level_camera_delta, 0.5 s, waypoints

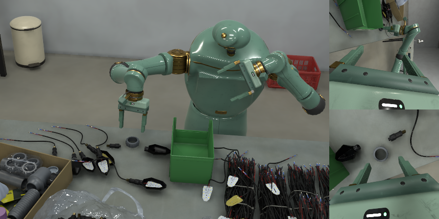R -82 1049 1462, -5 98 -20, -96 0 27, 78. L 280 889 1537, -88 46 -15, -48 -79 38, 110. Camera 1875, 2 55 84, 100 -4 0

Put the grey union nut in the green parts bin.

R506497490500505500500 L500500501500500500500
